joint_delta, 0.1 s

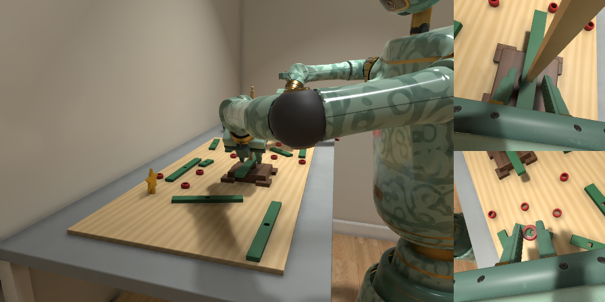R joints 96 107 -87 121 -73 72 -80, 388 -379 138, 29 61 -73, 90 -44 -1, 22. L joints 95 19 -93 91 -87 56 -56, 492 -84 70, -13 -67 -73, -98 20 -1, 40. Torso joints 225. Base. Camera 456 823 341, 11 -96 -26, -99 -12 0

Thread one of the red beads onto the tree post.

R507466547541480492603478 L505507502506502505499500 B500500500
